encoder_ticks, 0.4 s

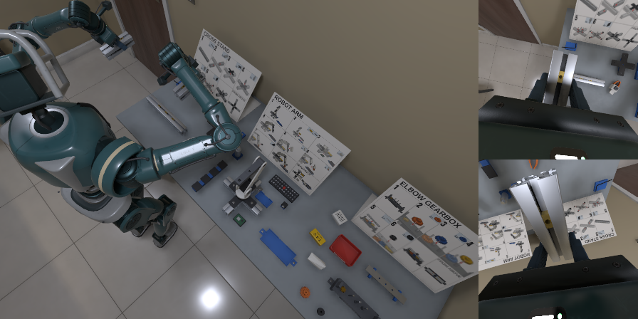R joints 98 44 -69 113 -101 102 -100, 478 -168 413, 47 1 -88, 21 97 12, 40. L joints 94 49 -64 116 -102 103 46, 473 205 409, 48 1 -88, -24 -96 -14, 40. Torso joints 465. Base. Camera -77 -644 1158, 41 19 -89, 51 -86 5
3161,2544,1268,3335,901,3205,905,40,3115,2610,1317,3369,885,3218,2569,40,465,0,0,2048

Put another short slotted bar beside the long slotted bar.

3161,2544,1268,3335,903,3205,904,26,3116,2610,1318,3369,885,3219,2570,26,465,17,39,2041
